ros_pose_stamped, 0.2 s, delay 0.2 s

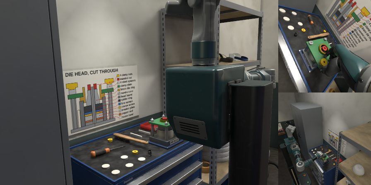R 412 -381 154, 0 0 -100, 85 53 0, 23, tips 15 21 124, 15 73 125, 6 44 74, -10 40 66, -22 39 60. Base. Camera -296 634 496, 69 -70 -16, -72 -70 -4
pose: {position: {x: 0.4118, y: -0.3812, z: 0.1536}, orientation: {x: -0.485, y: -0.874, z: 0.001, w: 0.001}}
gripper: {position: 0.0229}
thumb: {thumb_x: 0.0146, thumb_y: 0.0207, thumb_z: 0.1239}
index: {index_x: 0.0146, index_y: 0.0734, index_z: 0.1251}
middle: {middle_x: 0.0064, middle_y: 0.0436, middle_z: 0.0738}
ring: {ring_x: -0.0102, ring_y: 0.0402, ring_z: 0.0658}
little: {little_x: -0.0217, little_y: 0.0390, little_z: 0.0597}
base: {forward: 0.0000, left: 0.0000, turn_left: 0.000}

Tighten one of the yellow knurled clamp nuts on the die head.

pose: {position: {x: 0.4125, y: -0.3814, z: 0.1530}, orientation: {x: -0.093, y: -0.996, z: 0.002, w: 0.000}}
gripper: {position: 0.0228}
thumb: {thumb_x: 0.0152, thumb_y: 0.0207, thumb_z: 0.1238}
index: {index_x: 0.0146, index_y: 0.0732, index_z: 0.1250}
middle: {middle_x: 0.0064, middle_y: 0.0437, middle_z: 0.0741}
ring: {ring_x: -0.0103, ring_y: 0.0406, ring_z: 0.0653}
little: {little_x: -0.0209, little_y: 0.0389, little_z: 0.0589}
base: {forward: -0.0001, left: -0.0001, turn_left: 0.000}
